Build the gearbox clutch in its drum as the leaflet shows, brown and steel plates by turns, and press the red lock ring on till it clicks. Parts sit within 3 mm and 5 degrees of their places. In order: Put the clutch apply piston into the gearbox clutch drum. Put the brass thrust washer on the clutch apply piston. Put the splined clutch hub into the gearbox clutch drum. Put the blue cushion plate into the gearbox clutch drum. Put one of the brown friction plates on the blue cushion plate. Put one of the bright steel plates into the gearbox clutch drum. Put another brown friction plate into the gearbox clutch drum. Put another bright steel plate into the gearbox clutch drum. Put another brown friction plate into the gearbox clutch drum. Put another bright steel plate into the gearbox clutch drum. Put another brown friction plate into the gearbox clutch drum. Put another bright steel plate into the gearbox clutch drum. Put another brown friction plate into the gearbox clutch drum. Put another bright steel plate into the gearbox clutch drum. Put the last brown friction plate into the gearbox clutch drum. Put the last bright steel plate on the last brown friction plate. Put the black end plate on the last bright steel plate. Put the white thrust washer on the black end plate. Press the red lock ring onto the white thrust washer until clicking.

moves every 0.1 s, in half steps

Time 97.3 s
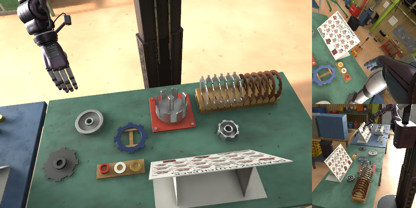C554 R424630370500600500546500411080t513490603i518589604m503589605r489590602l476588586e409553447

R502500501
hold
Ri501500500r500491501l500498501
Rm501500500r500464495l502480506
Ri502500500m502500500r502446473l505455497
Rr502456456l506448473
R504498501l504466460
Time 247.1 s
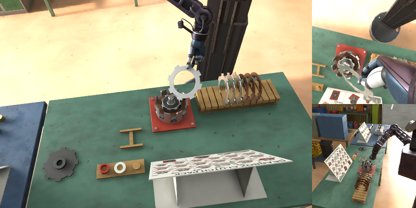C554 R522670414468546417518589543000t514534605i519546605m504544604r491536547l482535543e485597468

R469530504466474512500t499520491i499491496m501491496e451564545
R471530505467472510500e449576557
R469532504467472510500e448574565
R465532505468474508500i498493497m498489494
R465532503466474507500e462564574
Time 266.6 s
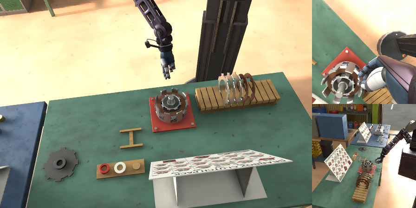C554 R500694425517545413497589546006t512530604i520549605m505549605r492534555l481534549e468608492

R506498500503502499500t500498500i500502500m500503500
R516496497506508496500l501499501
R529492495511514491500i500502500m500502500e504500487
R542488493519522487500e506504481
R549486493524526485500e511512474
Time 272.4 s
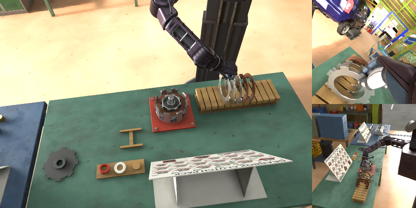C554 R565684414517598502598483513000t513534604i521545605m505545605r492533550l482533544e497622456

R501376503e484426505
R502376501e490428505
R504380501e494434506
R501388503499498502500e495440509
R492422504497492509500t502519492r500501499l500501499e503448505
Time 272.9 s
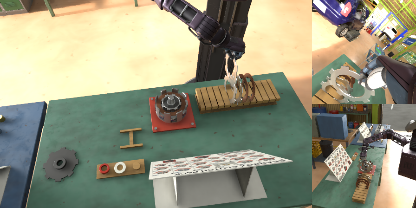C554 R565655414517599502598483513000t513534604i520545605m505545605r492534548l482534544e494605458

R485458501496486518500
R478492501494478525500
R472508501492474529500
R470516502489474532500r499501499
R470516502489474532500
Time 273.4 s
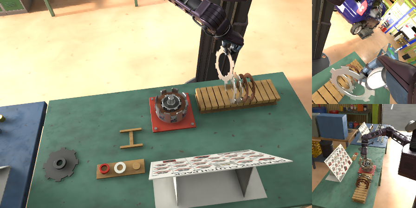C554 R558651414497600497595504531000t513534604i520545605m505545605r492535547l482535543e497598456

R471518505487474532500
R471518505488472530500e514478496
R471518505486472529500
R471516505483474530500
R471518505482474530500
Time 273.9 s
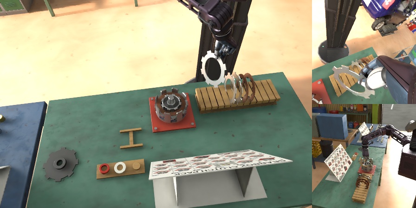C554 R549656414474595482581532549000t513534604i520545605m505545605r491536547l482535543e500593456

R471516505480474527500
R470518507481472525500
R468518506481474525500
R468518506478474526500e497480509
R468518506477474524500
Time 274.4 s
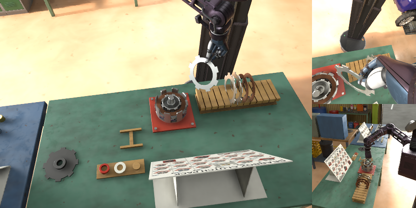C554 R540661414460583460559556557000t512534604i520545605m505544605r491536547l482535543e499590457

R468518506475472523500
R466518506476474521500
R466520507476474521500
R466520507474474521500
R466522506473472518500e468516519
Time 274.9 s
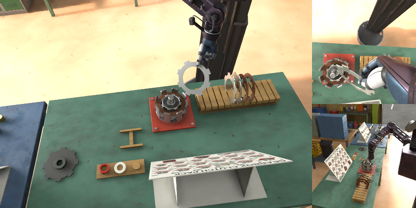C554 R531666415459564435534577554000t512534604i520545605m505544604r491536547l482535543e496588460

R466522506471472516500e461532521
R464524507470474515500e456540525
R465526505470474515500e452550528
R465528505468474513500e450556536
R465528505469474511500e447562545
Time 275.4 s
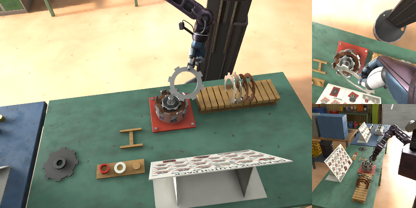C554 R522672414470541414513591539000t512534604i520545605m505544605r491536547l482535543e485599467

R465530505467472510500e443572557
R465530505467472510500e444578566
R463530502466472507500
R461530502466474507500e457570578
R461530502466474507500e463562578
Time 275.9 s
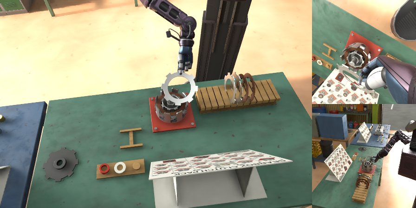C554 R514679414489514402501599514000t512534604i520545605m505544605r491536547l482535543e473615482

R461530504466474506500
R461530502465472503500
R461534502466472501500
R466544501470476502500
R472556501476480502500
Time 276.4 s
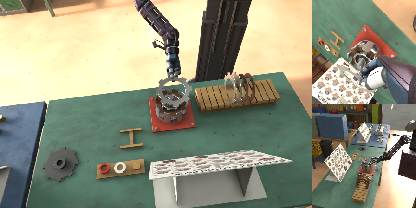C554 R505686415511486402498599486000t513534604i520545605m505544605r491536547l482535543e468627497

R485564501
R496562501
R502540501
hold
hold
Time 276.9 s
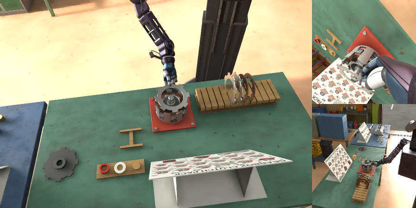C554 R503698415516481403498598481000t513534604i520545605m505545605r491536547l482535543e470635497

hold
R503502499498500499500
R503506499496502499500
R500510500495504496500
R500514500t501520491i498492497
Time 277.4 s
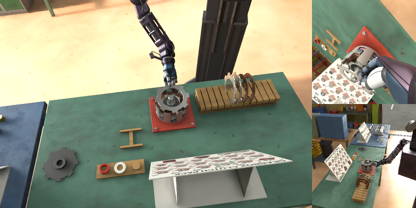C554 R502699415514479403499598479000t513534604i520545605m505545605r491536547l482535543e471636496

R500520500501502498500
R502524501504502499500
R502520501515502501500
R502514501525502502500e498476482
R501512498532500505500
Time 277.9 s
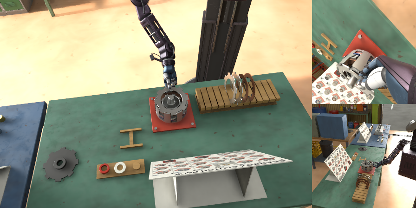C554 R502704415513488402499599487000t512533605i519544605m505543605r491536547l482535543e471636494

R501506496534500505500
R503504499534502505500
R503504499532502505500e503466473
R503502499528500503500
R502502501522500503500e504478482
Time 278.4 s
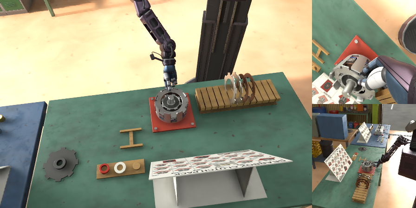C554 R502705415512515402496599515000t512533604i519544605m505543604r491536547l482535543e471627487

R502500501512500502500
hold
hold
hold
Rt501510496i500496498m500496498
Rt499500500i500499500m500499500e497506508
